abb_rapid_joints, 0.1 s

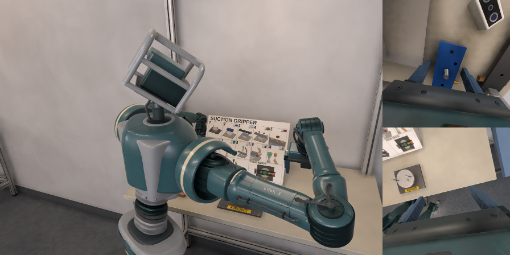R joints 83 82 -65 127 -87 83 18, 398 -300 1104, 34 18 -92, 47 -88 1, 110. L joints 75 52 -98 60 -88 68 -141, 528 444 842, 1 0 -100, -52 85 0, 74. Torso joints 439. Base. Camera -382 -762 1644, 53 75 -39, 80 -59 -6
T_ROB_R: MoveAbsJ [82.6,81.6,-64.6,127.0,-87.2,83.4,18.0], vmax, fine, tool0;
T_ROB_R: g_MoveTo 110.0;
T_ROB_L: MoveAbsJ [75.4,52.4,-98.1,60.1,-88.2,68.2,-140.5], vmax, fine, tool0;
T_ROB_L: g_MoveTo 74.0;
Set_torso [439.2];
Set_base [0.0,0.0,0.0];

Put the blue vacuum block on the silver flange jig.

T_ROB_L: MoveAbsJ [74.6,52.0,-98.1,59.5,-88.2,67.4,-140.8], vmax, fine, tool0;
Set_base [-0.1,0.0,0.0];
